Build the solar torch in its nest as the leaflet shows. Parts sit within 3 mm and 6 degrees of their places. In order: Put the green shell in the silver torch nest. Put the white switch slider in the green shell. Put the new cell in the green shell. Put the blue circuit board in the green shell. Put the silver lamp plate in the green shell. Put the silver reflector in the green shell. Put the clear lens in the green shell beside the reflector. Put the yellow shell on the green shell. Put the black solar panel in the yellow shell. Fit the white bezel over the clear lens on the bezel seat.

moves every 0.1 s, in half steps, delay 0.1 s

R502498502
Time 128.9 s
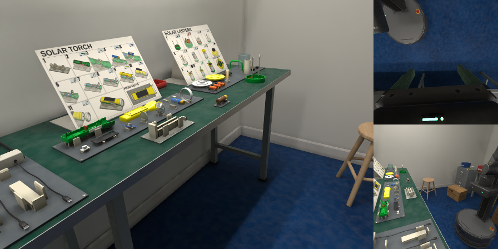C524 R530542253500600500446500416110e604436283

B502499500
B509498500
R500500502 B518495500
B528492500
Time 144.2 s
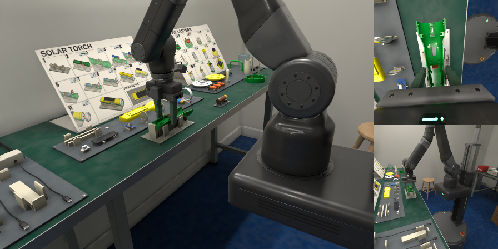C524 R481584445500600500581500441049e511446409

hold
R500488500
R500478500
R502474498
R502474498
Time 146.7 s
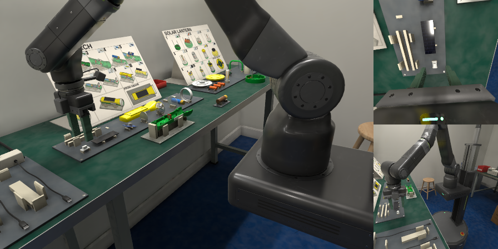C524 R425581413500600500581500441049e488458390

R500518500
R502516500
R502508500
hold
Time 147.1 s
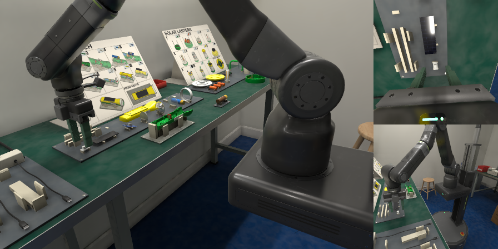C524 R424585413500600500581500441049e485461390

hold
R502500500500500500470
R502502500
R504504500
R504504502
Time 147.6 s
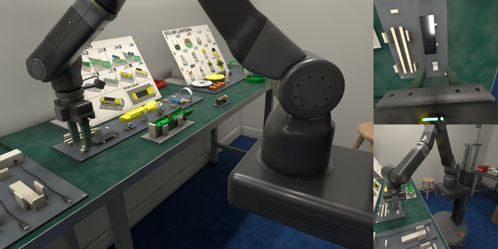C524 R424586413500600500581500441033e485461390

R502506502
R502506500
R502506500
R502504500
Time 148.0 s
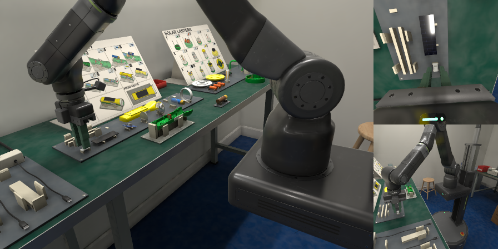C524 R424587413500600500581500441019e484462390

R502504500
R502502500
R502502500
hold
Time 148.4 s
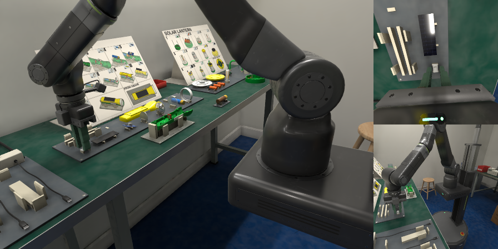C524 R424588413500600500581500441019e483462390

hold
hold
R502498500500500502494
hold
hold
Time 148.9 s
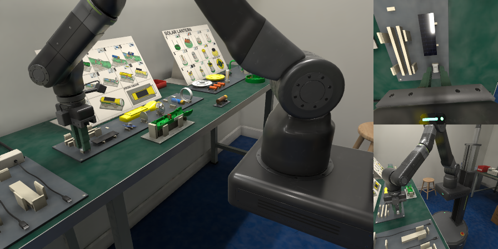C524 R424588413500600500581500441019e484462390

R502498500
R502498500500500500495
hold
R502498500500500500497
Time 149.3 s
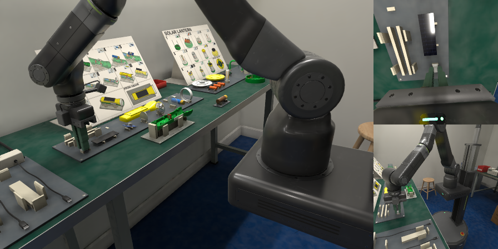C524 R424588413500600500581500441009e484462390

hold
R502498500500500500497
hold
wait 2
R502494500
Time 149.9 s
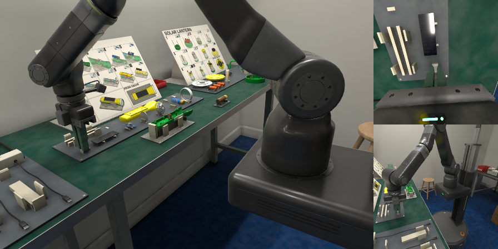C524 R424588413500600500581500441006e483462390

R502490500
R502486500
R502482500
R504480502
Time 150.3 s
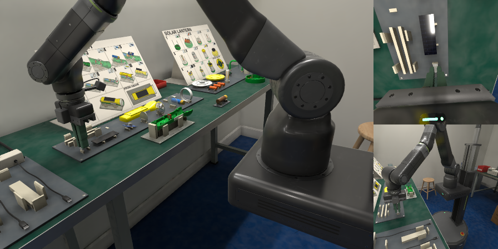C524 R424586413500600500581500441006e484462390

R506476502
R510468505
R517462509
R531460518
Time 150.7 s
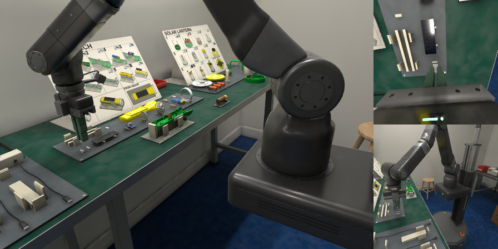C524 R426580414500600500581500441006e489457390

R543464523
R552476531
R558488538
R567494546
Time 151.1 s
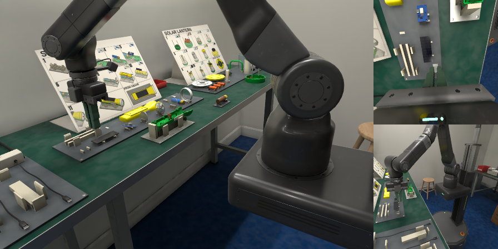C524 R434575420500600500581500441006e495452392

R575494551
R583498555
R589500557
R591500557
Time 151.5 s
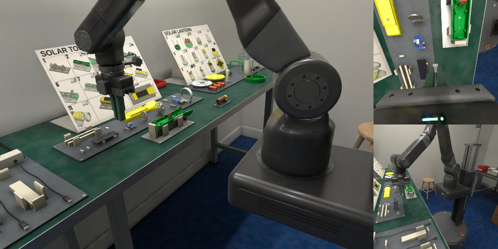C524 R451574431500600499581500441006e503448397

R591500557
R587496557
R583492557
R577494549
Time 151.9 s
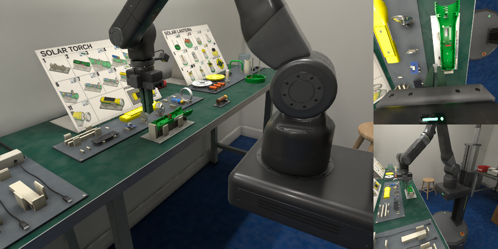C524 R472574445499600499581500441006e515443405

R570498540
R554500529
R543502521
R531508512
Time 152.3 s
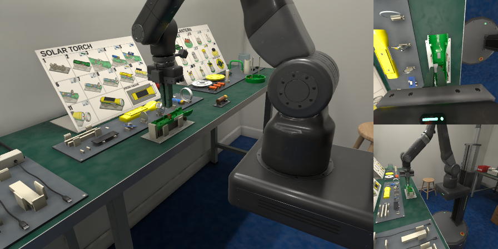C524 R483574452499600499581500441006e519442408

R522514507
R514518503502502500500
R508518500
R502516500
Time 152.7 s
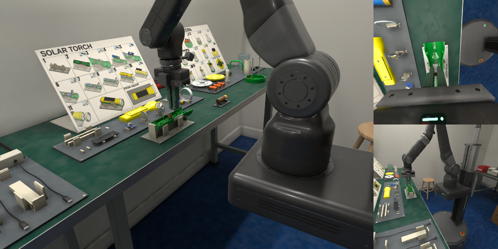C524 R487577453499600500580501440006e520442410

R500512500
R502508500
R502506498
R502506498
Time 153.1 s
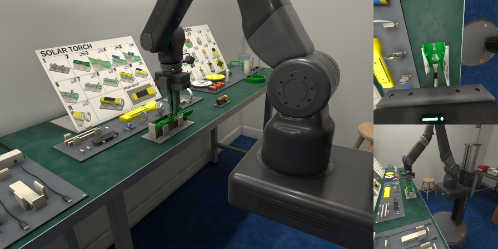C524 R487580454499600500580501440006e517444412

hold
R504500498
hold
hold
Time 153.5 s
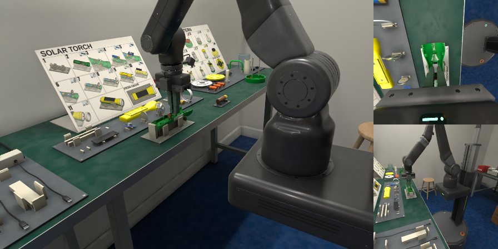C524 R488580453499600500580501440006e517444412

hold
R500502500
R500504502
R500504502
R502504500
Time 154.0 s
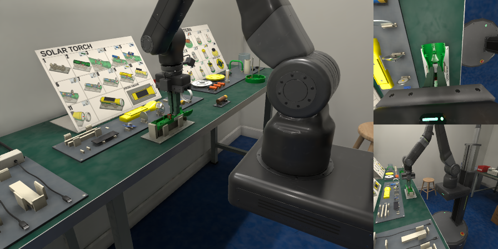C524 R488581454500600500580501440006e517444412

R502504498
R502506498
R502506498
R502506498
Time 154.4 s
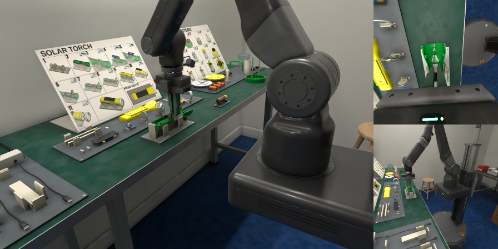C524 R488582454499600500580501440006e516445413

R500506498
R500506500
R500506500
R500504500
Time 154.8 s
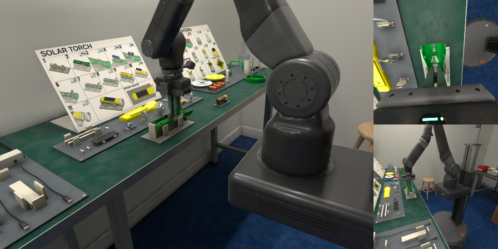C524 R488584454500600500580501440006e514446414

hold
hold
R502502498
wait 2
R502504498
R502506498
hold
R502508498
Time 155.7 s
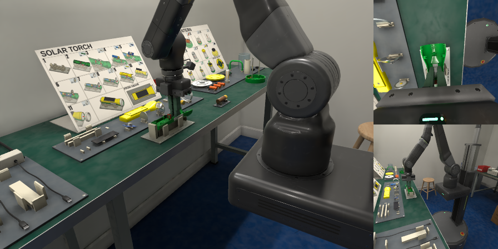C524 R488584454499600500580501440006e514446414

R502510498
hold
hold
R500508498500500500506
R500506498
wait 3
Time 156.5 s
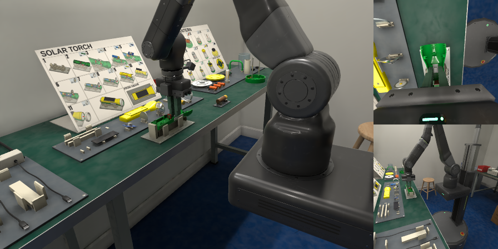C524 R488585454499600500580501440012e514446414

hold
R500498498
R500494498
R500488498500500500500
R502484498
R502480500
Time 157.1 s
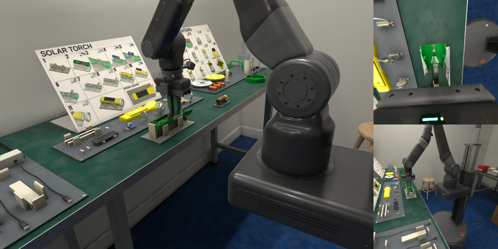C524 R487583454500600500580501440012e515445413

R502480500
R502478500
R502476500
R504470504500506500500
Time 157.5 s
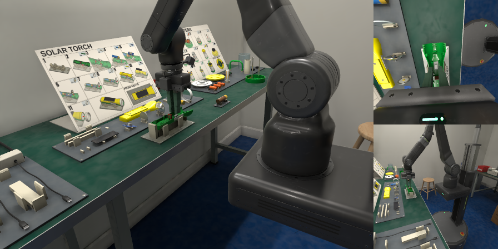C524 R488579454500600500580501440012e519443411

R507466510500516500500
R509466521500524500500
R508470527500530500500
R508482529500532500500
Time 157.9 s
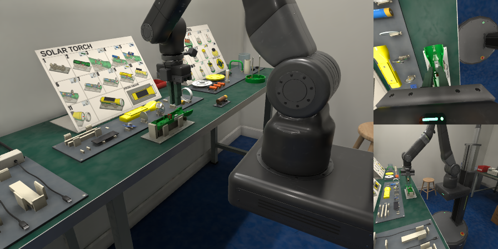C524 R489573456499600500573501432012e523441410

R506494528500532500500
R502502530502532500500
R500502532504532500500
R498500532504534500500
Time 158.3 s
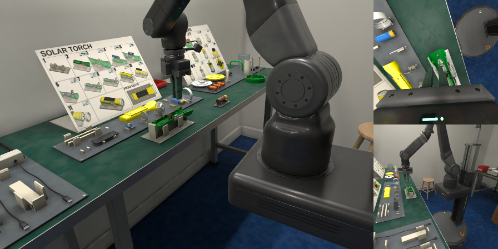C524 R490571463499600501555501416012e523442412

R500498534504536500500
R498500536506536500500
R496500538506536500500
R494498540508536498500
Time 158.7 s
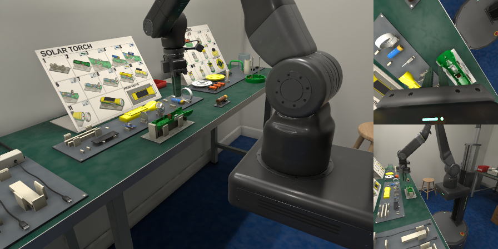C524 R489571471500600504531504405012e522443416

R494498542508536498500
R494498542508536500500
R494500540508536500500
R494500538508536500500
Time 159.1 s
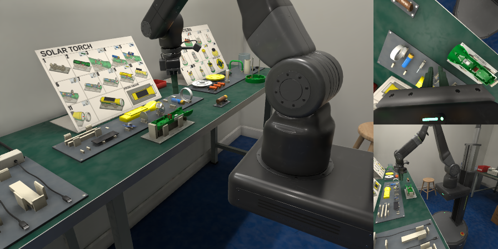C524 R488571480502600509504509400012e520446420

R494498538508534500500
R496498536508532500500
R498500534508532500500
R496498534506530498500
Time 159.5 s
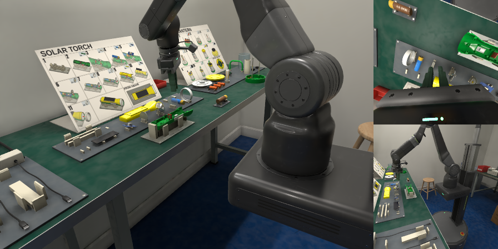C524 R486571488505599513478514403012e517449424

R494498532506526498500
R494498530506524500500
R496498528506524500500
R496498526504522500500
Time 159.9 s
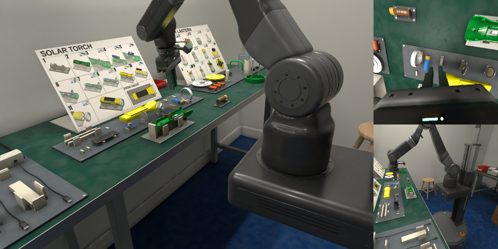C524 R485571496509598516459518411012e515451427

R497500522504518500500
R499500518502516500500
R501500516502514500500
R501502516502510500500
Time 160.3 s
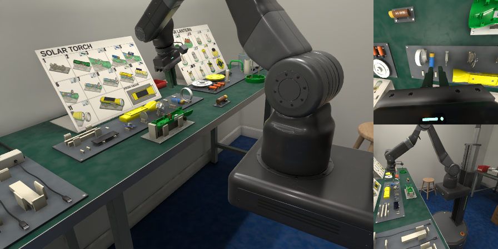C524 R484571501512598517445521419012e513454431

R503508512500510500500
R503512510500508500500
R501512510500508500500
R502514508502506500500
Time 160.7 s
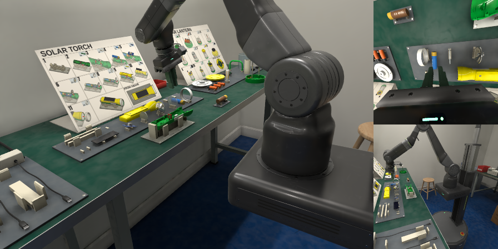C524 R484573504513598517440521423012e512456433

R504516506500506500500
R504514504500504500500
R502512504500504500500
hold
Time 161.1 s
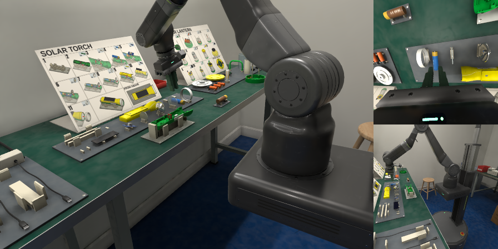C524 R485577506514598516437521425012e510459436

hold
hold
hold
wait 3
R500506498500500500512
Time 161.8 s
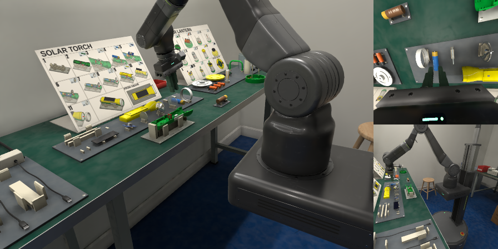C524 R485577506514598516436521426012e510459436

R500514498
R500518500
R502518500
R504518502
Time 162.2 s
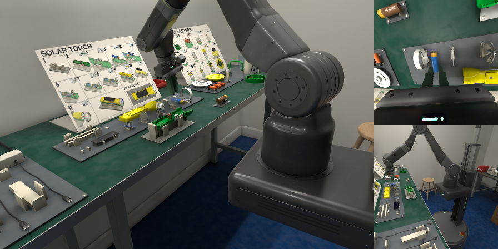C524 R484580507514598516436521426017e509461437

R506518502502498500500
R504520502
R504518500
R502516498
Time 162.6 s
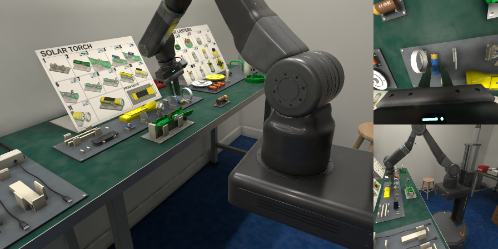C524 R485585507514598516437521425024e508463440

R502512498
R502512500
R502510500
R502508500
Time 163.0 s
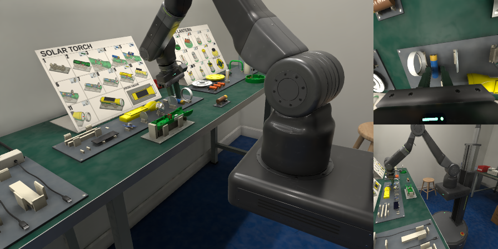C524 R486588508514598516437521425024e507465441

R502506500
hold
R502500498
hold
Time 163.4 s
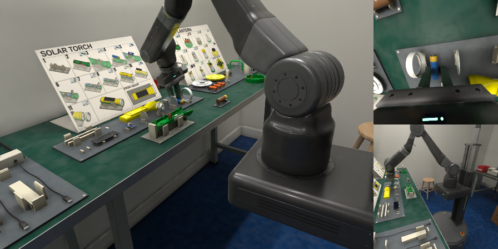C524 R486589508514598516437521425024e507466441

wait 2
R502500500
hold
R502500500
R502500500
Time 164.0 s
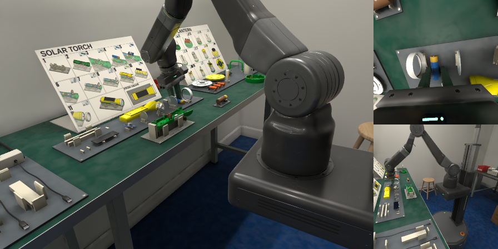C524 R486590508514598517437521425024e507466442

hold
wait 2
R500498498500500500476
hold
hold
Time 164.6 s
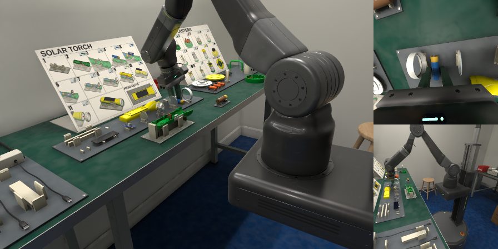C524 R486590508514598516437521425024e507466442

hold
hold
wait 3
R500492498
R500486498
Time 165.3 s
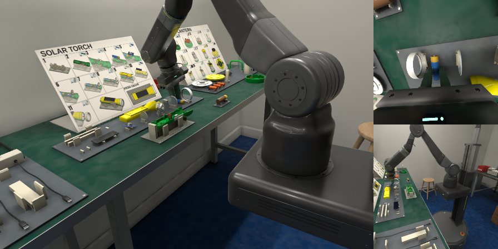C524 R486590508514598516437521425017e507466442

R500482498
R500482498
R498480496
R496478496
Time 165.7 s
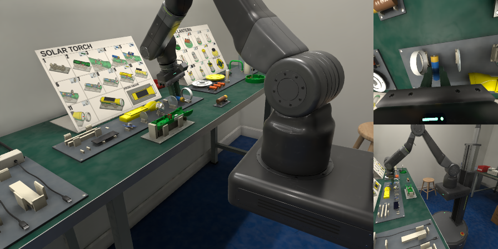C524 R486587508514598516437521426017e508464441

R496474496
R496472494
R494470492
R494470492
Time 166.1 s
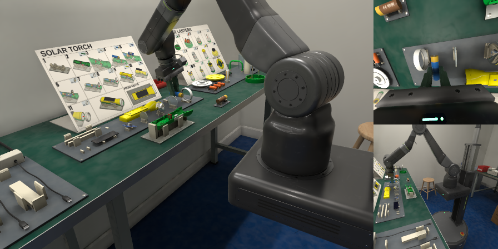C524 R485581507514598516437521425017e509462438

R495464488498496502500
R497460482498490502500
R499462476496486502500
R500470474496482502500
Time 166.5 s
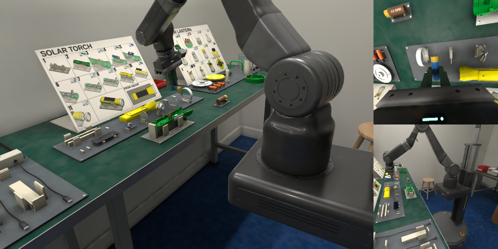C524 R484574505512598516440520422017e511458435

R498484472496480502500
R498494468496478502500
R498498464496476500500
R498498462496474500500
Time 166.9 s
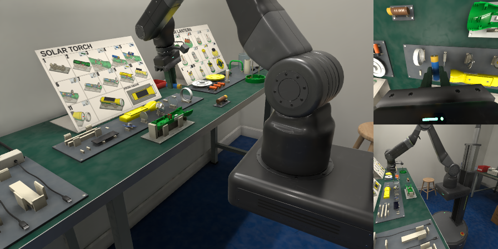C524 R483571498508599514453516413017e514454430

R496498460496472502500
R497498458496472502500
R497498456496470500500
R497500454494468500500
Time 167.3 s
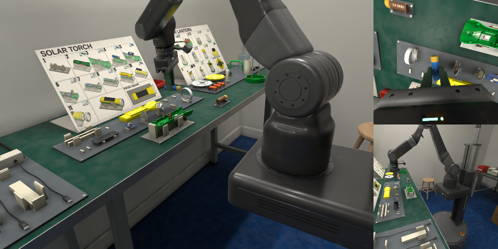C524 R483571490505599513472514405017e515450425

R495498454494466500500
R495498452494464500500
R497498450496464500500
R497498448496464500500
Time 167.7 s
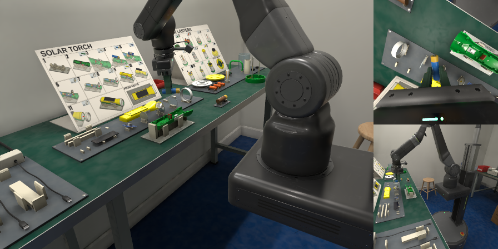C524 R481571479502600510502510400017e517447419

R499498448494464500500
R497498450494464500500
R497498452496464500500
R497498452496464500500
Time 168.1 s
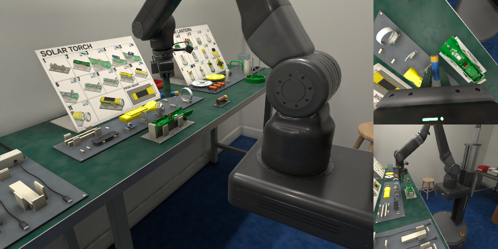C524 R481571468501600507529506404017e518444414

R497498452496464500500
R497500452494466500500
R497500454496470500500
R497500458496470500500
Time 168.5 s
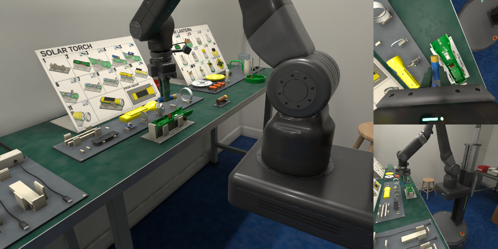C524 R480571459500600504550503413017e519443410

R496500460496472500500
R498500462496474500500
R498500462498478500500
R498500464498480500500
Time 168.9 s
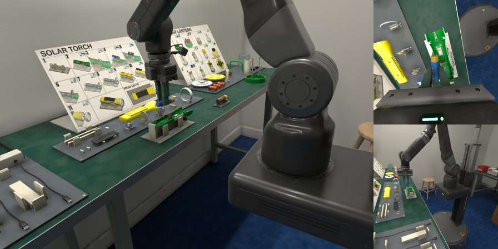C524 R479571451499600501566501425017e519442407

R498498466498482500500
R498498470498484500500
R498498474498488500500
R497500478500490500500
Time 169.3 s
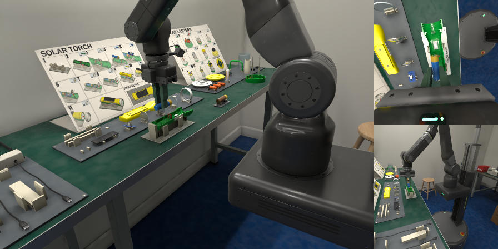C524 R478571444500600500575500434017e520441403

R497504480500492500500
R497510484500492500500
R497514488500494500500
R499516490500496500500
